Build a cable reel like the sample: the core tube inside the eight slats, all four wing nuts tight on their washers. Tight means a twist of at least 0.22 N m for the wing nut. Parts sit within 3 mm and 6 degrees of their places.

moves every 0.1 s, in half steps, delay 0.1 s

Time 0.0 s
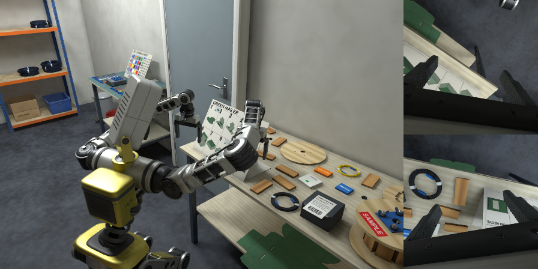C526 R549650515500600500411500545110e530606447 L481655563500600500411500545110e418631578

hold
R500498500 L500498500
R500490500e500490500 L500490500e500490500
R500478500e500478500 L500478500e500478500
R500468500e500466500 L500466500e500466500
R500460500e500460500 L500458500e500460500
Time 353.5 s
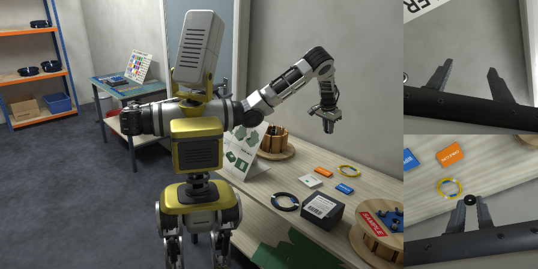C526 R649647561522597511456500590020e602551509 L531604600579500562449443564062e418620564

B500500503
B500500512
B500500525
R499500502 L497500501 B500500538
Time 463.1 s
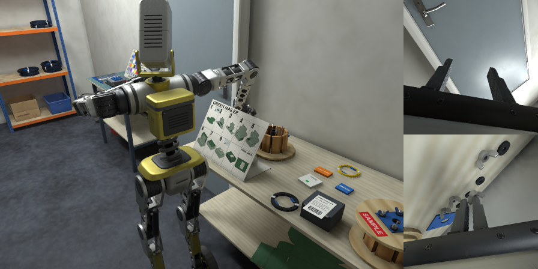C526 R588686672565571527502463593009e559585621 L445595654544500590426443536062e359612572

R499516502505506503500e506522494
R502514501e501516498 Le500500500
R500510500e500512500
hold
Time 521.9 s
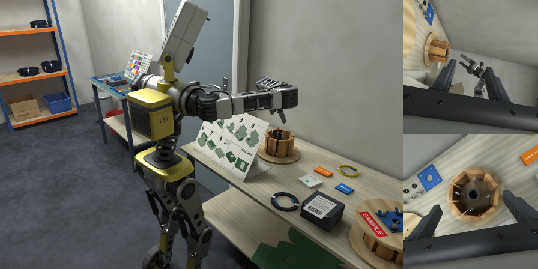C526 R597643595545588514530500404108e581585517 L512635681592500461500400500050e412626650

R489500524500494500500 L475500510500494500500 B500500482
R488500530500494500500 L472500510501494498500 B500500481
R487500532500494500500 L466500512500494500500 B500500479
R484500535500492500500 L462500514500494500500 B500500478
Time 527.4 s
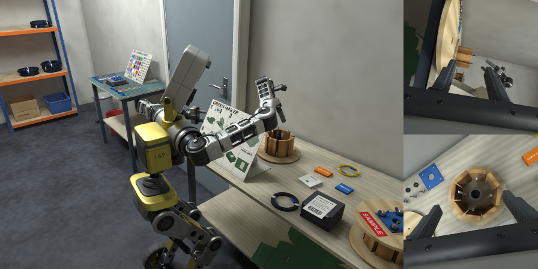C526 R597642597545588514531500405108e563610519 L510679682593500463500400500050e410650658

Re490522508 L500536500e500536500
Re490522508 L500534500e497534501
Re487520509 L500530500e497530501
Re490518508 L500526500e499528502
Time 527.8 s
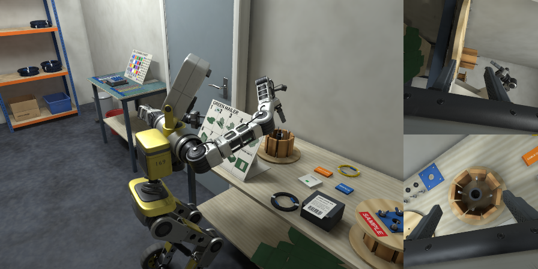C526 R597642597545588514531500405108e561614521 L510687682593500463500400500050e410658658

R500502500e491514506 L500524500e500524500
Re494510506 L500522500e500522500
Re495510504 L500518500e500518500
L500514500
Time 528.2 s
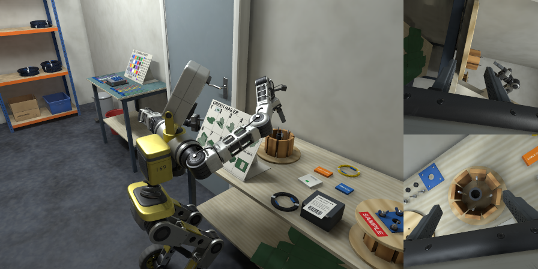C526 R597643597545588514531500405108e559617522 L510692682593500463500400500050e410664658

Re498506503 L500512500e500510500
Le500508500
hold
hold
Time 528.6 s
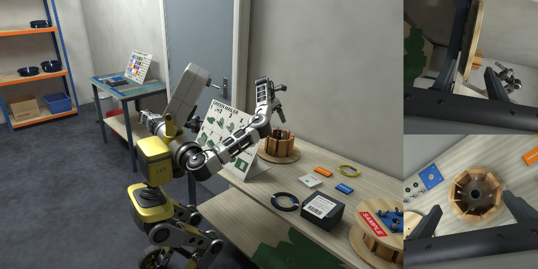C526 R597643597545588514531500405108e558619523 L510694682593500463500400500050e410666658

hold
L501502498
L504502498500502500500
L509502497500506500503
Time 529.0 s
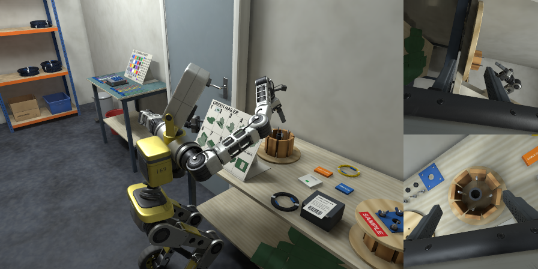C526 R597642597545588514531500405108e558619523 L511694682593500463500400500050e410666658

L514500497500512500500
L520500494500518500493
L529502492500522500500
L536502492500524500500
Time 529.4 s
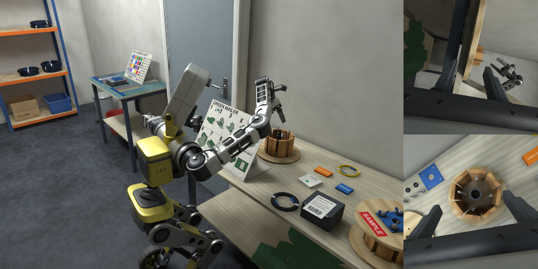C526 R597643597545588514531500405108e558619523 L514694681588500453500400500046e414672658

L541502496500524500500
L544502498500524500494
L549502501500524500500
L553500503502520501497
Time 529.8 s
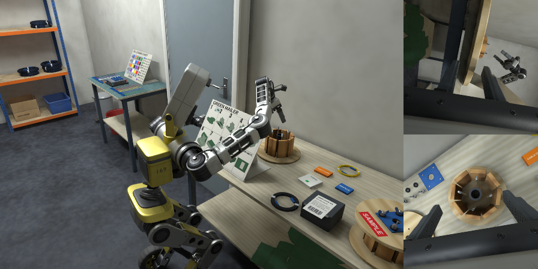C526 R597643597545588514531500405108e558619523 L523695680578500438500400501040e431681660

L549498505502516501500
L537498505501510498500
L524500504
L513502501500502500500
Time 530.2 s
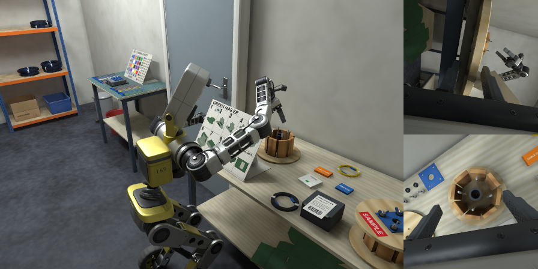C526 R597643597545588514531500405108e558619523 L532695680571500430500400500037e452680660

L506500502
L503500502500500500503
hold
hold
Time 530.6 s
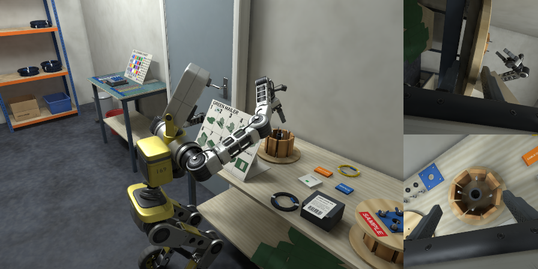C526 R597643597545588514531500405108e558619523 L534695681571500430500400500037e457679660

hold
L498500499500500500495
hold
hold
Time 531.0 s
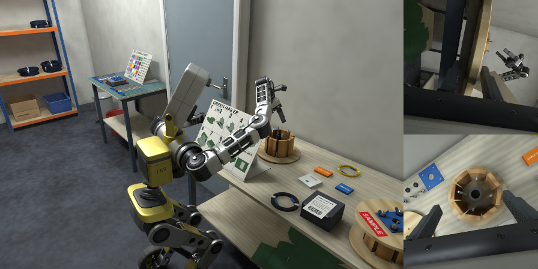C526 R597643597545588514531500405108e558619522 L533695681571500430500400500035e456680660

hold
L500500500500500500496
hold
L500500500500500500496
hold
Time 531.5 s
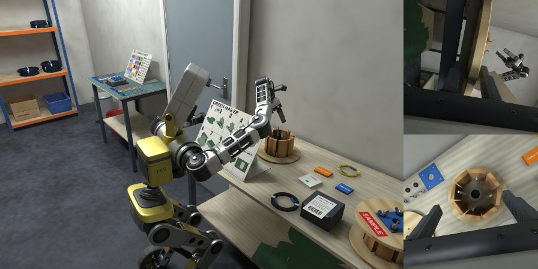C526 R597643597545588514531500405108e558619522 L533695681571500430500400500031e456680660

L500500500500500500496
hold
L500500500500500500496
hold
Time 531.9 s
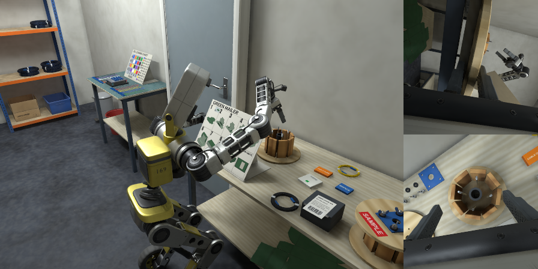C526 R597643597545588514531500405108e558619522 L533695681571500430500400500023e456680660

L500500500500500500496
hold
L500500500500500500496
hold
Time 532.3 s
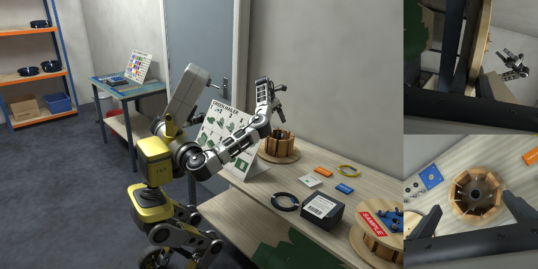C526 R597643597545588514531500405108e558619522 L533695681571500430500400500015e456680660

L500502500500500500497
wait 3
L500500500500500500494
L500500500500500500494
L500502500500500500494
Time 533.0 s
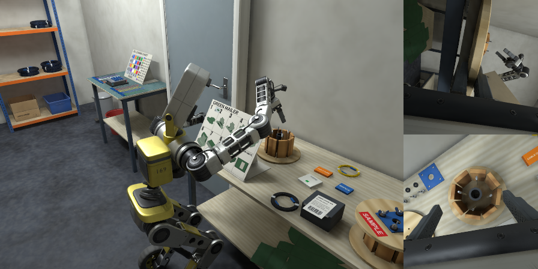C526 R597643597545588514531500405108e558619522 L533695681571500430500400500012e456680660

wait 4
L500500500
hold
L500498500
hold
L500494500
L500492500
L500488500
L500486500
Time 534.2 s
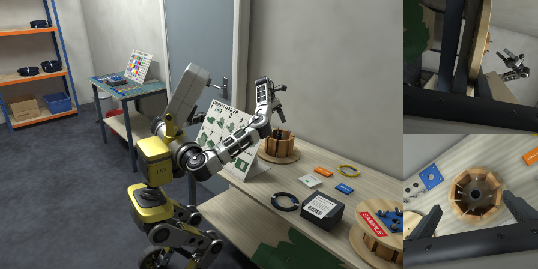C526 R597643597545588514531500405108e558619522 L533694681571501430501400499012e455679660

R500500500 L500486500
L500488500
L500490500
L500492500
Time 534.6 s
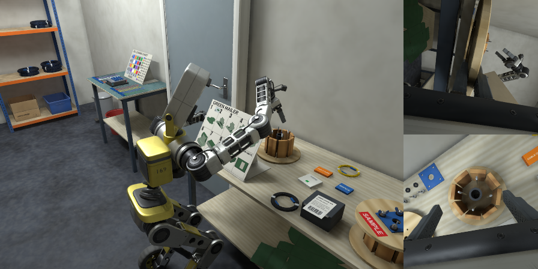C526 R597643597545588514531500405108e558619523 L533692681571501430501400499012e454679661

L500494500
hold
L500498500497500498500
hold
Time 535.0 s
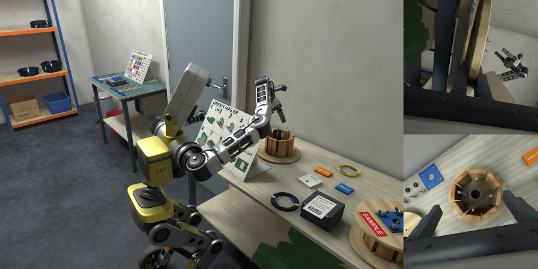C526 R597643597545588514531500405108e558619523 L533691681571501430501400499012e454679661

hold
hold
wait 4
L499494497
L502490494
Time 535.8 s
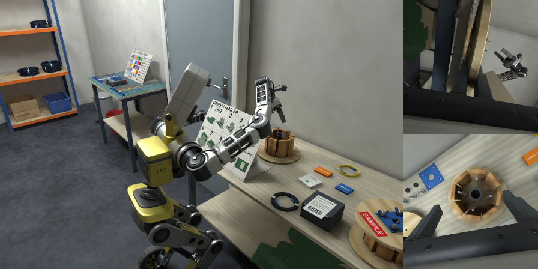C526 R597643597545588514531500405108e558619523 L533691681571500430500400500012e454679661

L504484493
L505478492
L508470488
L511464483
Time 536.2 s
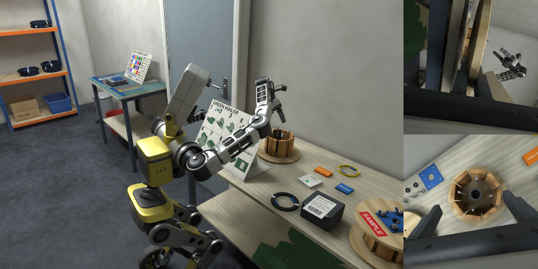C526 R597643597545588514531500405108e558619523 L534688679571500430501400500012e452679661

L516458479
L519454479
L522450476
L525450473
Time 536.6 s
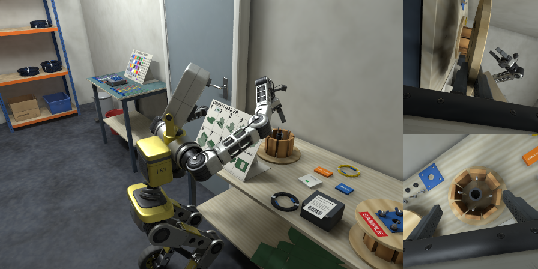C526 R597643597545588514531500405108e558619523 L538679675571500430501400500012e448678662

L524450470
L522452469
L522450469
L524450470
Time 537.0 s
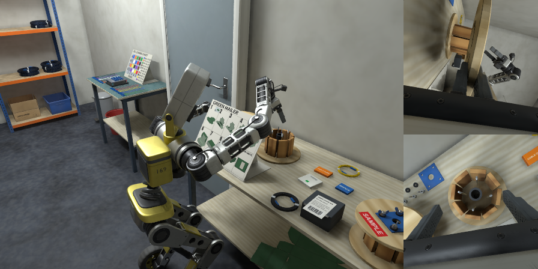C526 R597643597545588514531500405108e558619523 L543669668571500430501400500012e448676663

L525456469
L524464466
L527468462498502496500
L528470461
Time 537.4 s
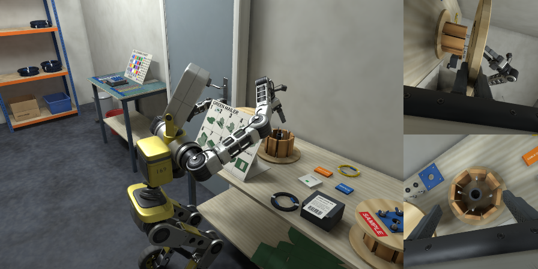C526 R597643597545588514531500405108e558619523 L549660662571500430500400500012e449674663

L532480458
L534486455
L536492452
L536494452
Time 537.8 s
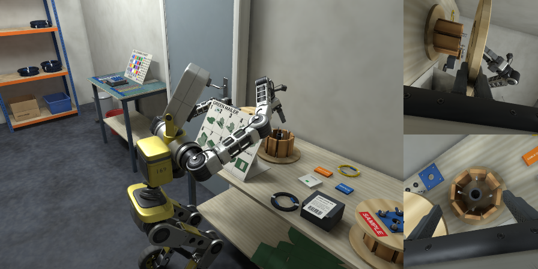C526 R597643597545588514531500405108e558619523 L556656652571499429500400500012e452674663

L535498453
L537496455
L538496456
L537498455
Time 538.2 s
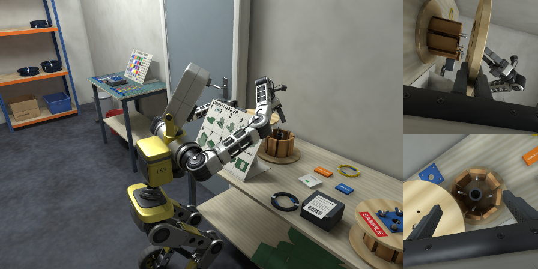C526 R597643597545588514531500405108e558619523 L564656642571500429500400500012e457675662

L534498455
L532498454
L534498455
L535500456
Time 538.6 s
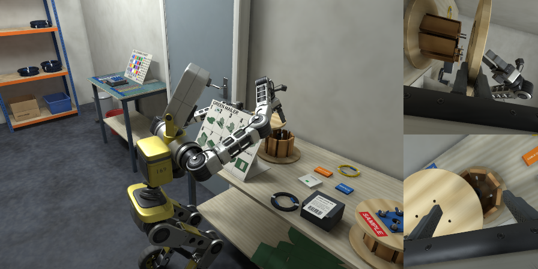C526 R597643597545588514531500405108e558619523 L571656632571500429500400500012e463676660

L533500460
L532500458
L530500457
L532500458
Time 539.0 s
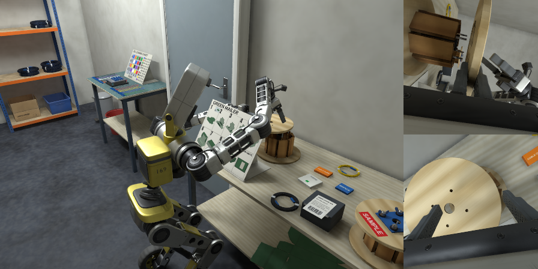C526 R597643597545588514531500405108e558619523 L578656623571499429500400500012e470677657

L530500460
L528498464
L523498467
L517498473
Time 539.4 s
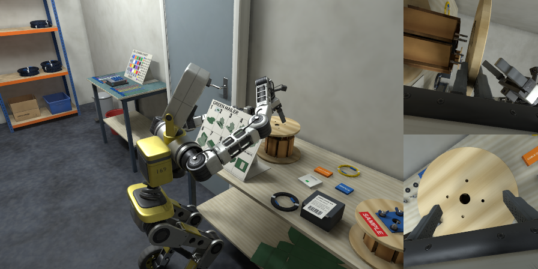C526 R597643597545588514531500405108e558619523 L585657615571500429500400500012e476677654

L515498481
L511500486
L507500490
L503498495
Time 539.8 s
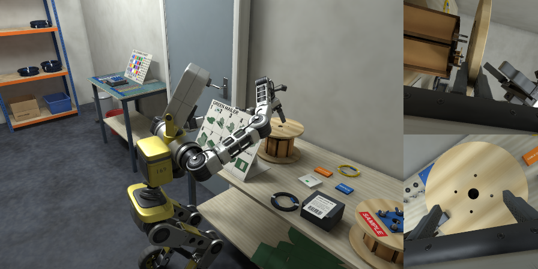C526 R597643597545588514531500405108e558619523 L588657611570500429500400500012e479676652

L501498498
hold
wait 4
L500496500
hold
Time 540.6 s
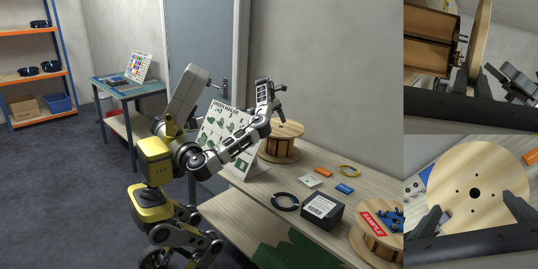C526 R597643597545588514531500405108e558619523 L588657610570500429500400500012e480677652

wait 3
L500498500
L499500502
L499502502
L499502502
L500502500
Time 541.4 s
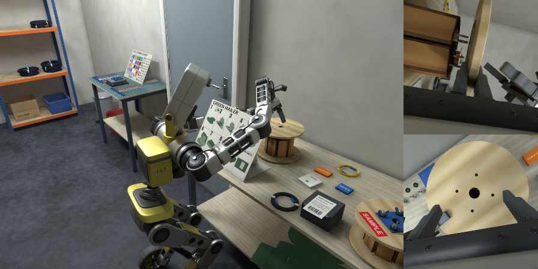C526 R597643597545588514531500405108e558619523 L588657611571499429500400500012e480677652

L500502500
L500502500
hold
hold
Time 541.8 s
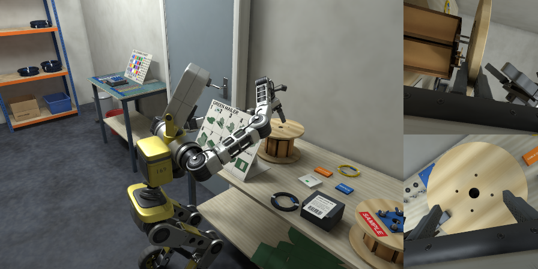C526 R597643597545588514531500405108e558619523 L588658611571499429500400500012e480677652

L500498500
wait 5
L498500499
hold
L500500500
L500500500
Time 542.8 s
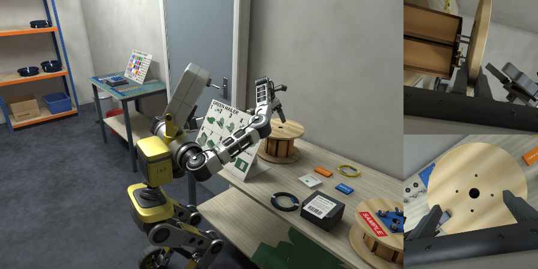C526 R597643597545588514531500405108e558619523 L588659611570499429500400500012e480677652

L500502500
hold
L500500500
L498500499
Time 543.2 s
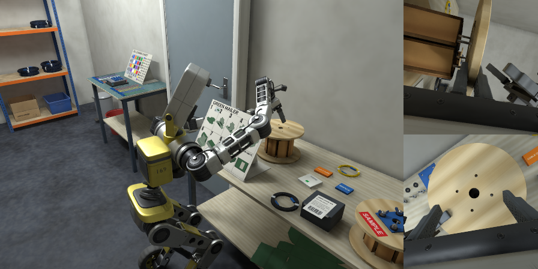C526 R597643597545588514531500405108e558619523 L588659611571499429500400500012e480678652

L498502499
L500502500
L501502498
L501502498
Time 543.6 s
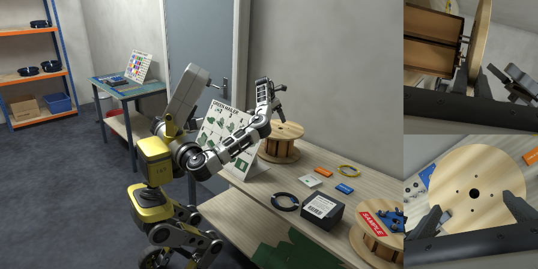C526 R597643597545588514531500405108e558619523 L588660611571500429500400500012e479678652

hold
L500500500
hold
hold
hold
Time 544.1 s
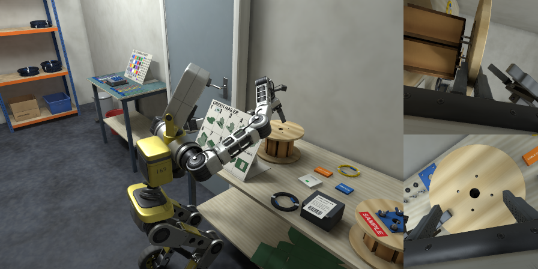C526 R597643597545588514531500405108e558619523 L588661611571499429500400500012e480678651

L500500500
hold
L497502501
L497502501
L500504500
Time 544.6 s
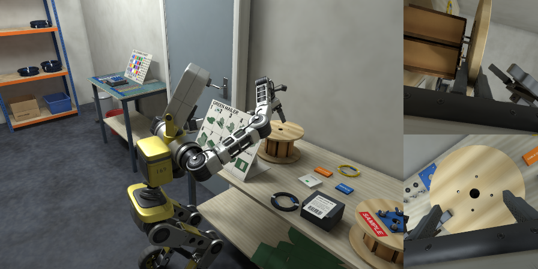C526 R597643597545588514531500405108e558619523 L588661611570500429500400500012e479679651

L501506498
L501506498
L500506500
L499506502
